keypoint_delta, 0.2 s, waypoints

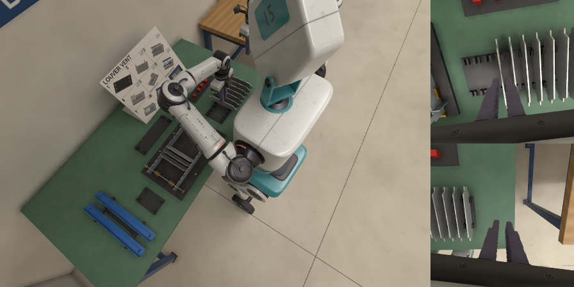R 127 777 857, 1 100 0, 68 0 74, 14. L -21 853 616, 0 100 0, 54 0 84, 13. Base. Camera 929, -7 92 38, 100 7 0

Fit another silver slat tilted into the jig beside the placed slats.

R500500500 L499503499500501503500501503 B500500500
